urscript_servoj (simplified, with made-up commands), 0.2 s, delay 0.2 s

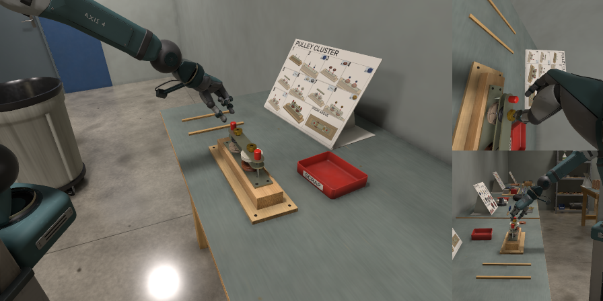R joints 47 12 114 7 -46, 434 -424 166, -11 -52 -85, 98 -21 0, 24, tips 15 20 124, 15 74 125, 6 44 75. Torso joints 580. Base. Camera -321 -594 505, 84 20 -51, 19 -98 -7
servoj([0.8237, 0.2094, 1.9851, 0.1206, -0.7989])
rq_move(191)
set_thumb([0.015, 0.020, 0.124])
set_index([0.015, 0.074, 0.125])
set_middle([0.006, 0.044, 0.075])
set_torso([0.580])
set_base([0.000, 0.000, 0.0000])

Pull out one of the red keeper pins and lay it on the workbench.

servoj([0.7968, 0.2132, 2.0415, 0.0058, -0.9018])
rq_move(190)
set_thumb([0.015, 0.019, 0.125])
set_base([0.000, 0.000, -0.0001])
